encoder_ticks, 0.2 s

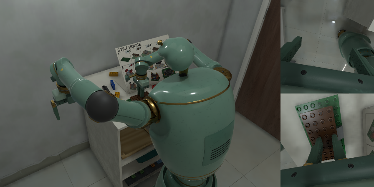R joints 118 13 -102 102 -110 93 -28, 482 -2 50, -2 2 -100, 100 -6 -2, 22. L joints 50 141 -27 120 164 -98 31, 325 467 256, 0 0 -100, 0 -100 0, 110. Torso joints 145. Base. Camera -440 649 926, 65 -45 -61, -56 -83 2
3386,2201,891,3209,791,3107,1735,22,2615,3653,1745,3409,3914,929,2395,110,145,0,0,2048

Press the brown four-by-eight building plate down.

3353,2202,883,3189,796,3088,1721,22,2609,3651,1749,3404,3915,929,2395,110,143,0,0,2048
